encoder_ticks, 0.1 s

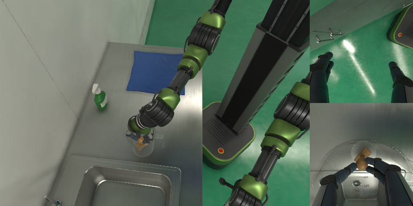R joints -21 52 34 -40 -69 -107, 752 -34 1005, 2 -3 -100, -74 67 -3, 18, tips 0 -18 145, 12 17 146, -12 17 146. L joints 16 38 39 0 -115 0, 585 366 884, 3 1 -100, -96 -27 -3, 126, tips 0 75 145, 12 -74 147, -12 -74 147. Torso joints 756. Camera 923 295 1806, -34 -45 -83, -79 61 -1
1805,2635,2431,1594,1265,828,18,0,-18,145,12,17,146,-12,17,146,2230,2478,2496,2046,739,2045,126,0,75,145,12,-74,147,-12,-74,147,756

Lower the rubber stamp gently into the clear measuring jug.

1806,2640,2409,1589,1278,840,4,0,-9,142,12,8,144,-12,8,143,2230,2478,2496,2046,739,2045,126,0,75,145,12,-74,147,-12,-74,147,756
